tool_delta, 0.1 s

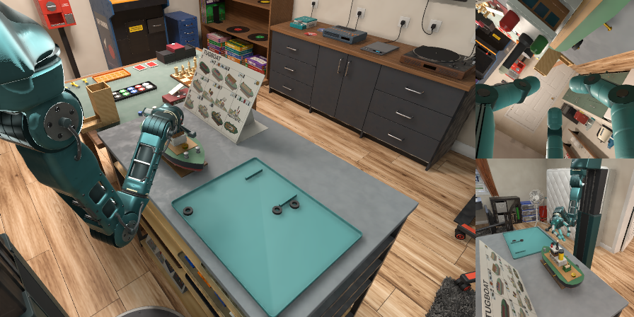R -275 544 883, -48 51 71, -76 16 -63, 40, tips 0 -28 152, 24 14 153, -24 14 152. Base. Camera 1586, 0 63 78, 100 0 0

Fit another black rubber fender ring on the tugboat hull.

R526482460493478546501t500500500i501500500m500500500 B500500500
